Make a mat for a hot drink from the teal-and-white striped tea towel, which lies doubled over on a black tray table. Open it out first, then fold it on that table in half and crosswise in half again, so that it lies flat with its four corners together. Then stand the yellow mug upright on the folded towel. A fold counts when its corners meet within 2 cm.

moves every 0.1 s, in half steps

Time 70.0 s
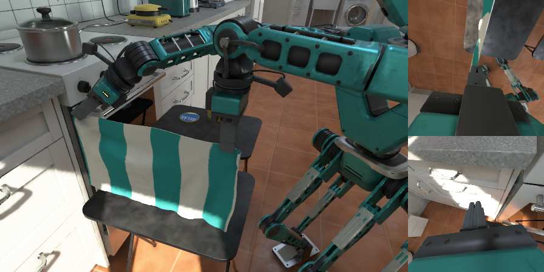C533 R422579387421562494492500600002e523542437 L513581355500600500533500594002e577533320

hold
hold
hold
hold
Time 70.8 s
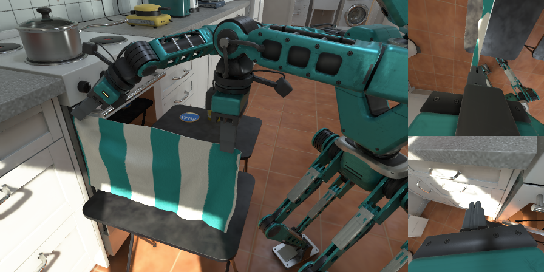C533 R422579387421562494492500600002e523542437 L513581355500600500533500594002e577533320

hold
hold
hold
R497504494500500503500 L499496490
R496508487500498506500 L496494482
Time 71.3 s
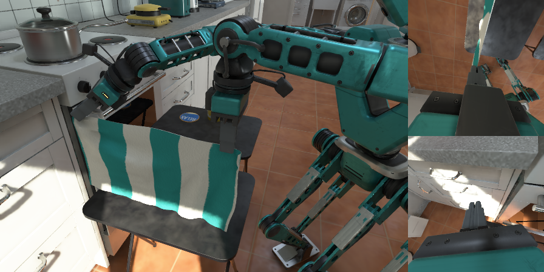C533 R422579386421560493492500600002e523542436 L512581354500600500533500594002e577533320

R494516483499496507500 L493494473
R494522483499496507500 L490496470
R497530489500498508500 L493510479
R501538499499498507500 L499526493
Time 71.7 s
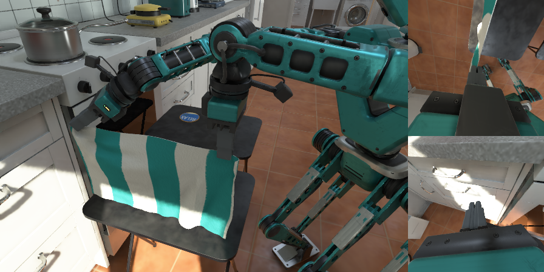C533 R422585383418556491489500599002e523546435 L511582349500600500533500594002e578533319

R504546513500500503500 L504542513
R507550527500502500500 L510550527
R511554537500506497500 L515556541
R514554545500508494500e494504534 L518558550e496518504
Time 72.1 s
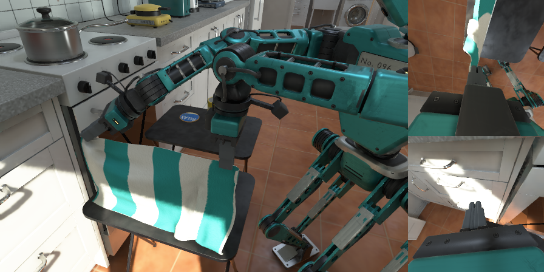C533 R423595388418556492491501600002e522549441 L513592354500600500533500594002e577539318

R515554550501508493500 L521560555
R515554552501508493500 L521560558
R515554550500508492500 L521560558
R515554550500508492500 L520560557
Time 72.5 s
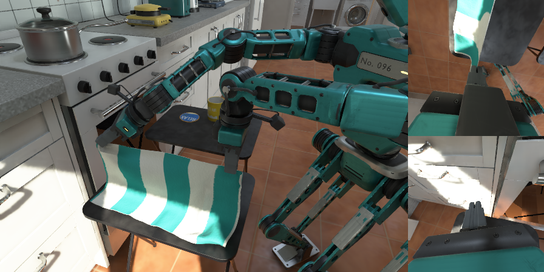C533 R427608400421561498498501600002e521551449 L518607368500600500533500594002e575544321

R515552550501508493500 L520560557
R517554551501508493500 L520558557
R517554551500508492500 L520556557e490522530
R517552551499508493500 L520556557
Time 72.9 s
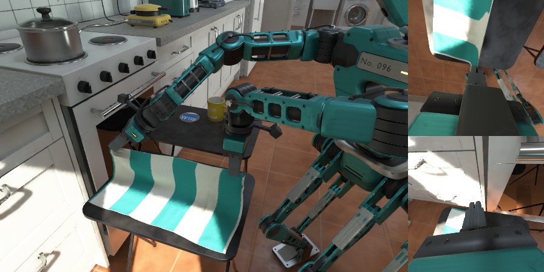C533 R431620412425566503504500600002e521554456 L522620381500600499533501594002e572550328

R517550551499508493500 L521556555
R515550552500508492500 L521556555
R517550551500508492500e504510521 L518554555
R515550550500506492500 L518552555
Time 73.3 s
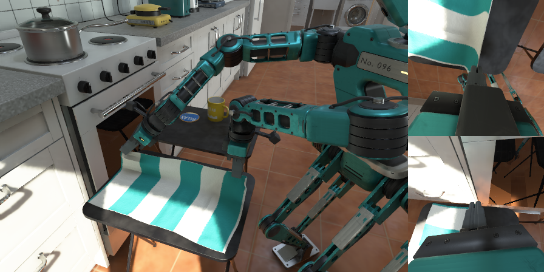C533 R434630422429570506509500600002e522557462 L526631392500600500533500594002e570557337

R514546548499506493500 L518552552
R515544547500506494500 L517548548
R513536538500506494500 L515540541
R511532531 L513534533
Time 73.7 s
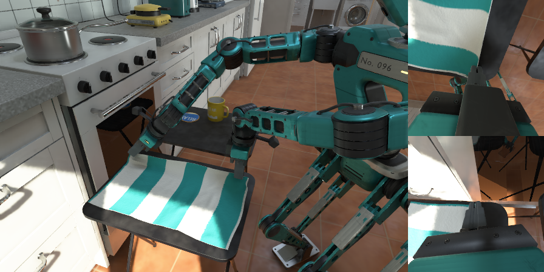C533 R438641433433573509514500599002e523561467 L530643404500600500533500594002e570564346

R508526528500504497500 L511528528
R508522525 L508524525
R507516518500504500500 L507518518
R506512514 L506512514
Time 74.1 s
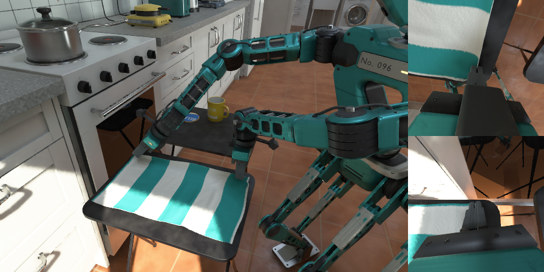C533 R439645438434574511516500599002e524563469 L531647409500600500533500594002e571568351

hold
R500502503 L501502501
hold
hold
R500500500499500499530 L500500500500500500530
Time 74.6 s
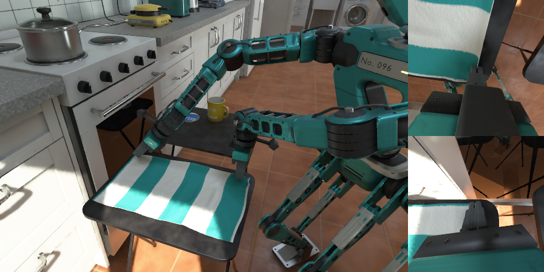C533 R440646438434574511516500599002e524563470 L532648409500600500533500594002e571569352

R500500503
L501498501
R501498504
R501494504500504500500 L500494503
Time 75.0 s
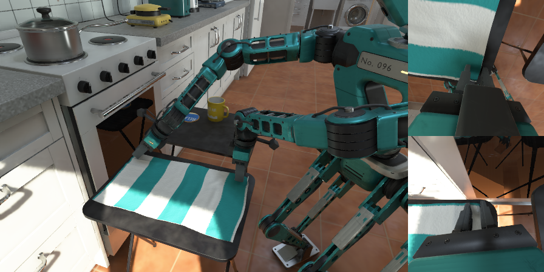C533 R440645439434574511517501599026e524563471 L532648409500600500533500594031e571569352

R501490504501508499500 L500490503
R503484503501512499500 L503484503
R501480504499514499500 L504482501e496482496
R501482504499514499500 L503484503
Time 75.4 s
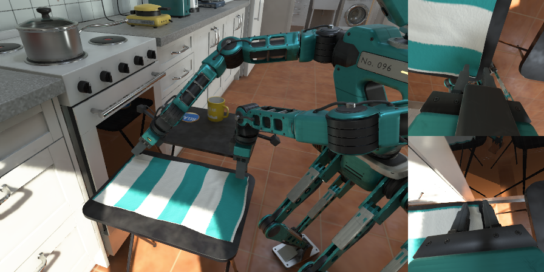C533 R440642440436575517526501597032e524561471 L532644410499600500533501594032e570566351

R501486504501512499500 L501486501
hold
R500496500500502500500 L500498500
hold
hold
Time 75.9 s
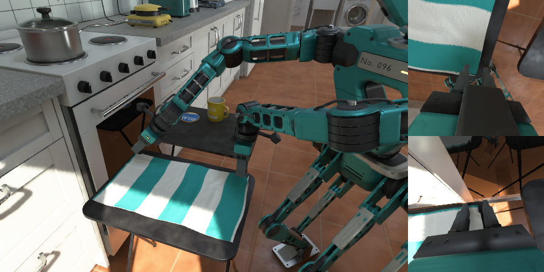C533 R440640441437575520530500595032e523560470 L533643410500600500533500594032e570565351

R500508500 L500506500
R500516503 L501514499
R501522501 L501520499
R500524500 L503522497
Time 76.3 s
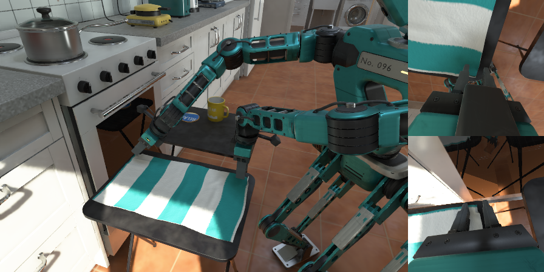C533 R440643441437575520530500595032e523562469 L533645410500600500533500594032e570567351

R500522500 L504522499
R500518500 L501518499
hold
L500504500
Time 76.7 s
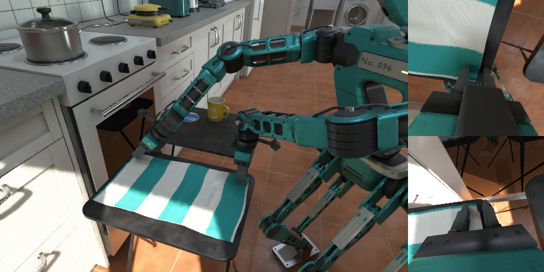C533 R440646441437575520530500595032e524564468 L533649410499600499533501594032e571569352

hold
hold
R500506500499500499468 L500504500500500500468
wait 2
R501506501501500499500
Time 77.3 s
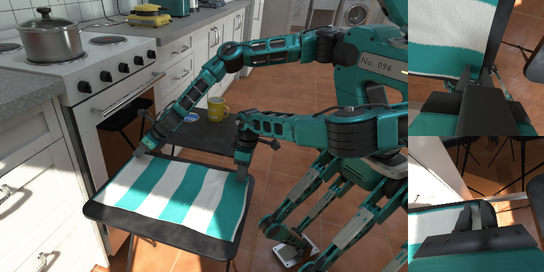C533 R440646441437575519530501595018e524565468 L533649410499600499533501594021e571569352

hold
hold
hold
hold
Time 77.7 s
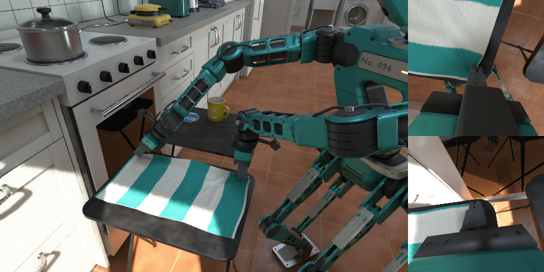C533 R440646441437575519530501595002e524565468 L533649410499600499533501594002e571569352

hold
hold
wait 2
R501500504 L500498500
R501492504 L501492501
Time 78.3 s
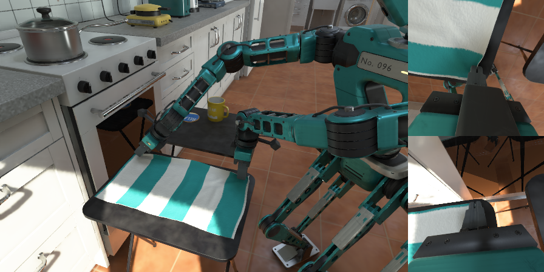C533 R440646441437576519530500595002e524564468 L533648410499600499533501594002e571568352

R501482504e497480506 L503482503
R501472504e497474508 L501472504
R503468508e501480521 L503466506
R504464516e503476525 L506462511
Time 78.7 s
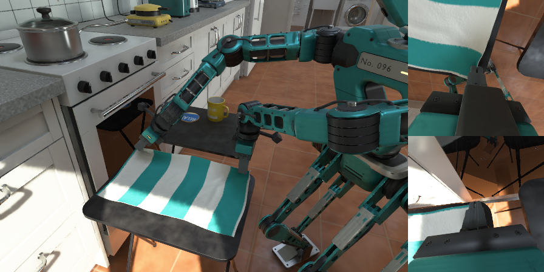C533 R441641442437576519530500595002e523560471 L534643411499600499533501594002e570565351

R506456517e506472531 L507456518
R507452521 L508454523
R507454524 L508454523
R507452524 L508452523
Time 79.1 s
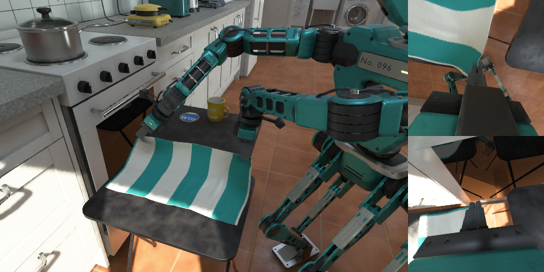C533 R443629447437576519530500595002e525554479 L536631416499600500533501594002e569560352

R507454518501498501500 L507454521
R506460514501496501500 L506460517
R503470511500496503500 L504468510
R501478507500496503500 L504478507
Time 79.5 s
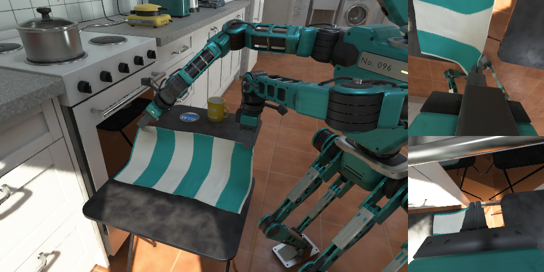C533 R444621450436574518527501596002e528550486 L537623419499600499533501594002e569556354

L501490504e501506499
R500498500 Le501510499
hold
hold
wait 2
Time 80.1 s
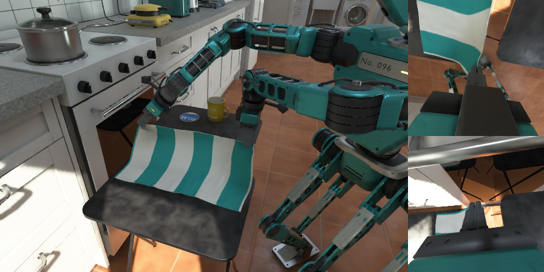C533 R444620450435574517527500596002e528549487 L537622419499600499533501594002e569557354

R496500487503498500500 L496500487504500499500
R492502475504496501500 L492502472508500497500
R486504458506492503500 L486504455511500494500
R482504448508490503500 L482504445514500494500
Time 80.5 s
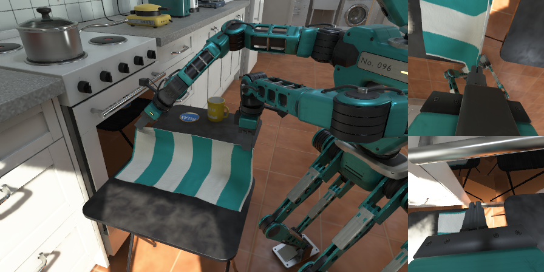C533 R442621445434573517523498597002e526550482 L535623414501600505533495594002e569558347

R479506439510490504500e479502442 L478506438517500494500
R479510436510488504500 L479510436517500494500
R479514436510488504500 L478514438517500494500
R480520438508488506500 L478518441518500493500
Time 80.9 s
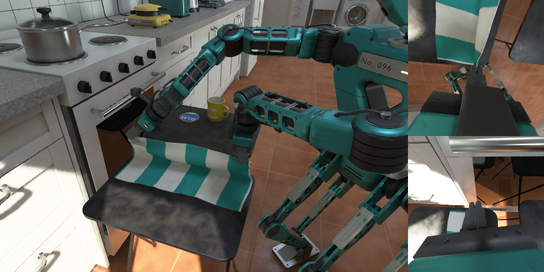C533 R437623431431570517515491598002e522552468 L530625400505598518532481593002e572562332

R480524443508488506500 L479526445517500492500
R483530449510488504500 L483532449514500494500e514524469
R485536453508488503500 L485536456514500497500e516524473
R486538460507490504500 L486538460513500496500e514528483
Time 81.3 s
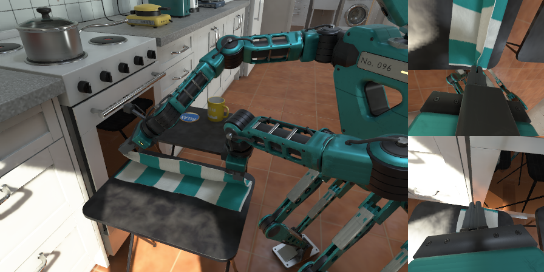C533 R433630419427567515507485599002e521558455 L526631388510595530532468590002e576568324

R490538467506492503500 L487538467510500496500e511526492
R493538473504494501500 L492538475510500496500
R493536479503496503500 L493536479508500497500
R494532483503496503500 L493532484
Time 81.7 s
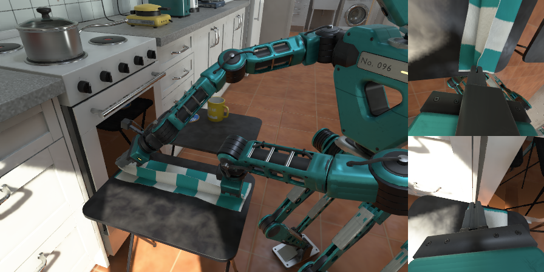C533 R432638413425565514502481598002e523566445 L524640382513592537530461587002e578574323

R496526490 L496528490503500500500
R497522494 L500524494
R499518496 L499518496
R500514497 L497510497
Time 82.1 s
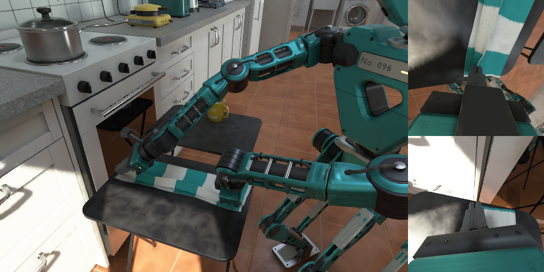C533 R431643412425564514501481598002e525572440 L523645380513591538530459586002e579577324

L500506500
hold
hold
hold
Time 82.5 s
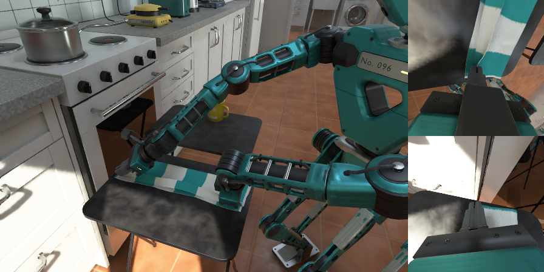C533 R431644411425564514502481598002e525573440 L523646380513591538530460586002e579578325

R499498499507496499500 L500496500506500497500
R499494499514494500500 L500494500514500494500
R500492497520492500500 L501492499523500492500
R499490496525490500500 L503490497527500490500
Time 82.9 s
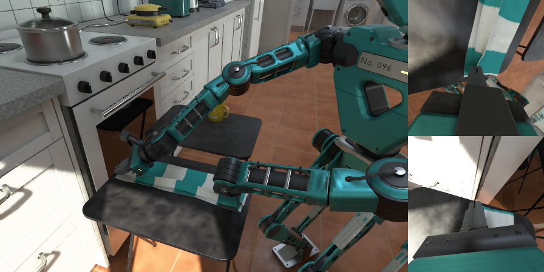C533 R431643411424563517497471596002e526573438 L523645380516587547529450582002e579579325

R497490494527490499500 L501490499530500490500
R499490496528490500500 L501490499530500490500
R499488496528490500500 L501488499528500489500
R497488494527492499500 L501488499528500489500
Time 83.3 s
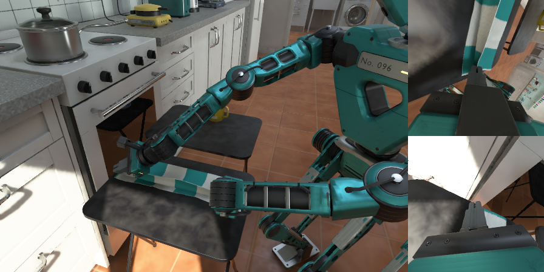C533 R430641410423559524490452587002e528574432 L524642380522573565524431568002e580583327

R497492497523492500500 L501490499523502492500
R499494499516494501500 L501494499517502494500
R500496500508498500500 L501496501510500496500
hold
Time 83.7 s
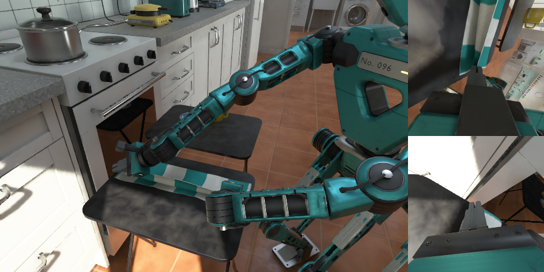C533 R430639409422556528487441580002e530576428 L524641380526562574521421558002e579584332

L501500499
hold
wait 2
R497500500500498500524 L500500500500500500524
hold
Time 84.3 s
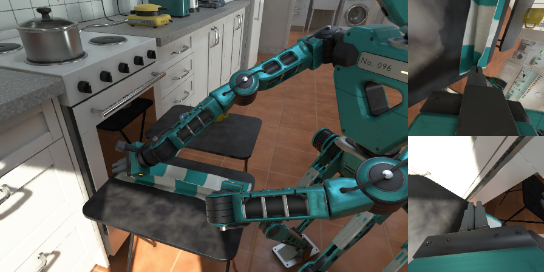C533 R430639409422556527486441580010e530576428 L524641380526562574521421558003e579584331

hold
hold
R501500499
hold
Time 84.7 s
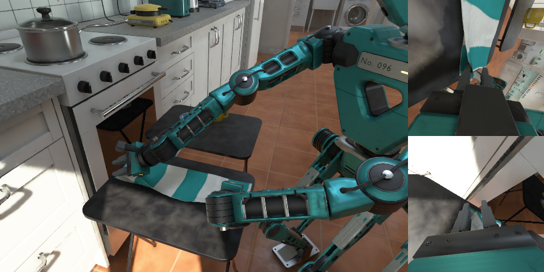C533 R430639409422556527486441580026e530576428 L524641380526562574520421558026e579584331

R500500500 L500500500
R500500500499500501500 L499500499
R500502497496498501500 L497500497
R499500496496498501500 L497500497499500501500
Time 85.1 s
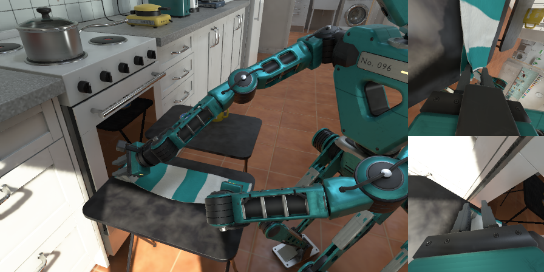C533 R430639409421556526486443581026e529575429 L523641379526562574521421558026e579583332

R500498492493498501500 L497498492494500503500
R499496484486496503500 L493496482487500504500
R496492479479494504500 L490492476482500507500
R496488476473496504500 L492490472479500507500
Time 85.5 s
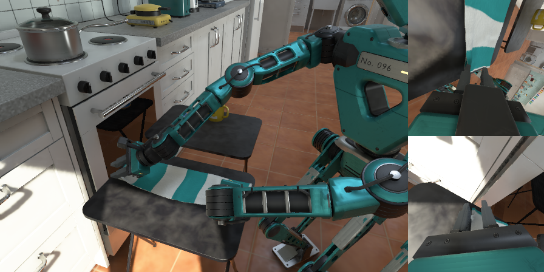C533 R430638405419557516484453587026e527572433 L522639375523570567524429566026e579582328

R497482477472500503500 L493482470475500508500e500470460
R500474480472504500500 L494474475472500511500
R503468483472506497500 L497468477472500511500
R504464487472508497500 L499466479472500508500
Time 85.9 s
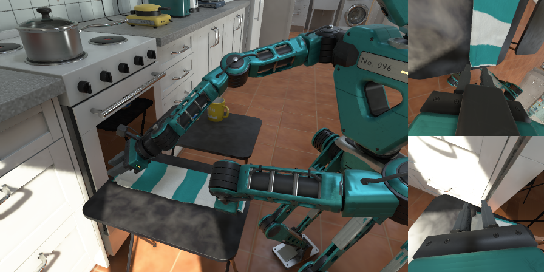C533 R430632401420559506488473596026e524566439 L521633369517585550528447580026e580575319

R503470489475508497500 L497470480475500508500
R503476492480508497500 L499476484480500508500
R501484493486504497500 L500484489487500504500
hold
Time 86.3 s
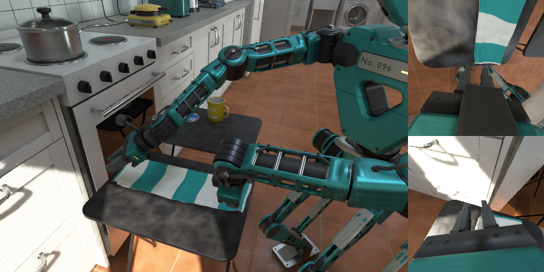C533 R430627399421561502492487599026e522562444 L521629366513591538531459586026e580569315

R500500500
L500500500500500500500
hold
hold
R499510504499502499500
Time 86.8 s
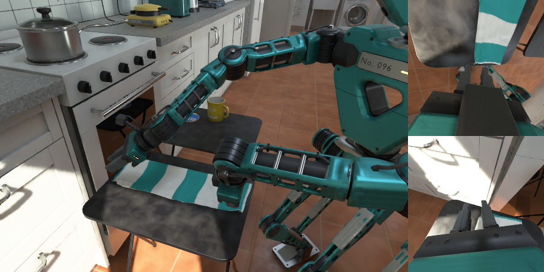C533 R430627399421561501491487599026e522562444 L521629366513591538531460586026e580568315

R499524507496504499500
R499536510493504499500
R497542511492506500500
R497542511492506500500
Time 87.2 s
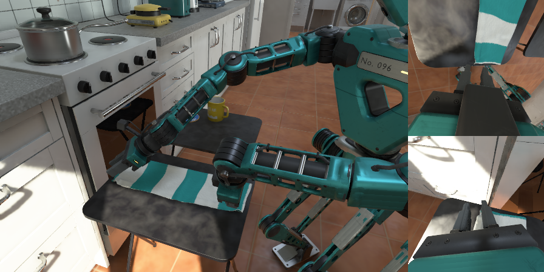C533 R430634401422562501495492600026e523567443 L521629366513591538531459586026e580568315

R499540510493504499500
R497534508493502499500
R499528504497502500500
R500524500
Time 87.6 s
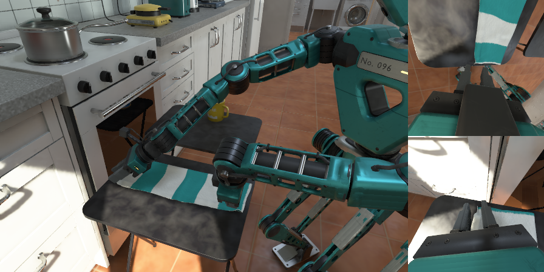C533 R429642403422563501498496600026e526573440 L521629366513591538531459586026e580568315

R501522499500500500500
R500518503
R500514500
R500508500
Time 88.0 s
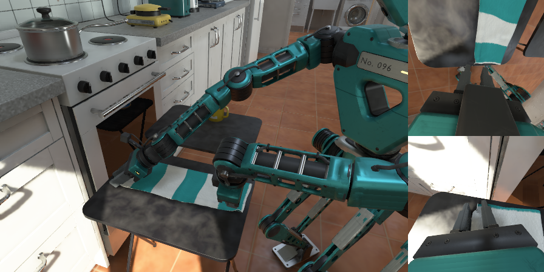C533 R429646403422563501498496600026e528577436 L521629366513591538531459586026e580568315

hold
hold
R501504501500500500474
hold
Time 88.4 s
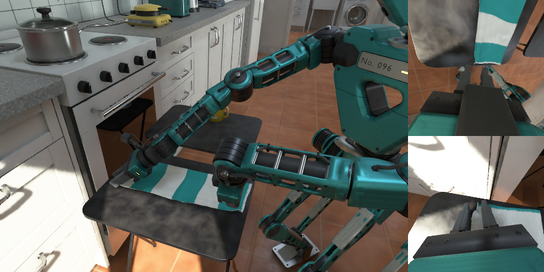C533 R429646403422562501498496600026e528577436 L521629366513591538531459586026e580568315

hold
hold
hold
hold
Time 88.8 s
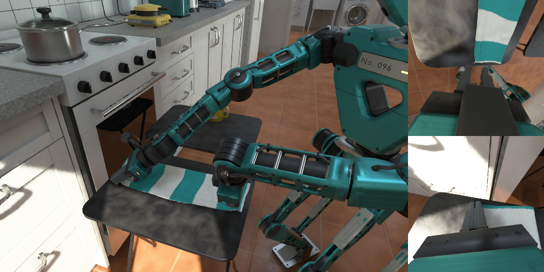C533 R429646403422562501498496600002e528577437 L521629366513591538531459586026e580568315

hold
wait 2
R501506499
hold
hold
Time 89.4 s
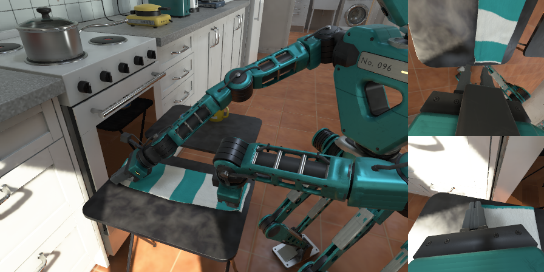C533 R429646403422562501498496600002e528577436 L521629366513591538531459586026e580568315

R504498501
R504488504
R503474508
R506464511
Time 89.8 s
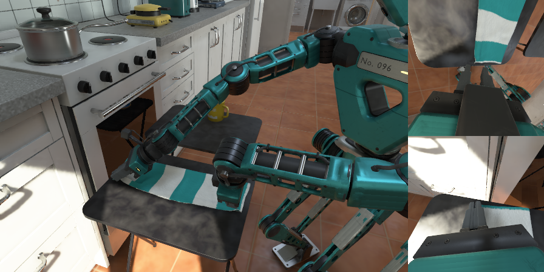C533 R430642404422563501498496600002e525573441 L521629366513591538531459586026e580568315

R508460517501502499500
R510456524503504497500
R513452530503504497500
R515448535503506497500
